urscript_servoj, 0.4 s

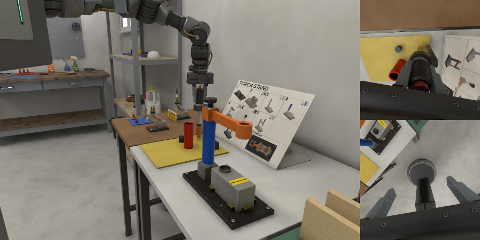R joints 124 10 -85 117 -84 35 -160, 383 -53 497, 0 0 -100, 0 -100 0, 110. L joints 97 54 -131 60 -60 20 -154, 529 608 189, 0 0 -100, 97 26 0, 34. Torso joints 933. Camera 533 -470 432, -8 95 -30, 100 9 0
servoj([2.1601, 0.1832, -1.4806, 2.0397, -1.4604, 0.6030, -2.7947]) # right
rq_move(0) # right
servoj([1.6871, 0.9350, -2.2795, 1.0543, -1.0552, 0.3497, -2.6943]) # left
rq_move(177) # left
set_torso([0.933])

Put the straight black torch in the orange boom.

servoj([2.1604, 0.1878, -1.4772, 2.0483, -1.4594, 0.6034, -2.7891]) # right
servoj([1.8235, 0.9597, -2.2871, 1.1133, -1.1722, 0.3454, -2.7097]) # left
rq_move(255) # left
